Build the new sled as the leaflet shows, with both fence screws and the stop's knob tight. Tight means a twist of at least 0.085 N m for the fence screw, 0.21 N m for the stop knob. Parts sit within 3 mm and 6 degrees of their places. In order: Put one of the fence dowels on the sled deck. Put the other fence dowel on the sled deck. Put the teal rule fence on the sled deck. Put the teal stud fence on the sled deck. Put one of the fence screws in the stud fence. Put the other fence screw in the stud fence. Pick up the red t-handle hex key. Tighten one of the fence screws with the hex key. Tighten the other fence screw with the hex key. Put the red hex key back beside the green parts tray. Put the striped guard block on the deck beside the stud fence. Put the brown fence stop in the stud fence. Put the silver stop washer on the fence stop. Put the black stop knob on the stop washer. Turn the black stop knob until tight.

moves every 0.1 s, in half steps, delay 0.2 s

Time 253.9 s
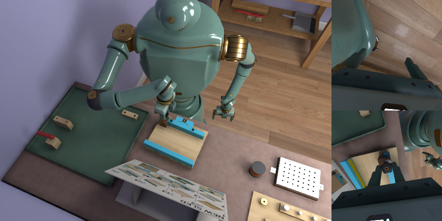C558 R491743391497600502544499590031e422707389 L585869456500600500599500483110e602747480

hold
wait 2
R499500503500502500500
R499502503
R499504503
R501504502
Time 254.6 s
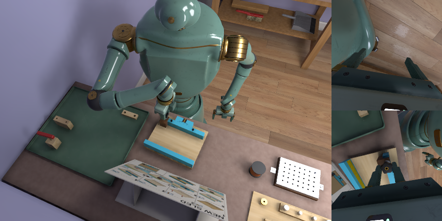C558 R491744392497600502545499589031e422707389 L585869456500600500599500483110e602747480

R500504500
R500504500
R498504501
R501504502
R501504502
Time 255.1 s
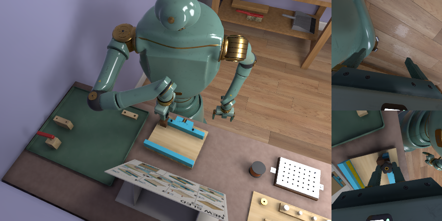C558 R491745392497600502545499589031e422708390 L585869456500600500599500483110e602747480

R500504500
R500504500
hold
hold
hold
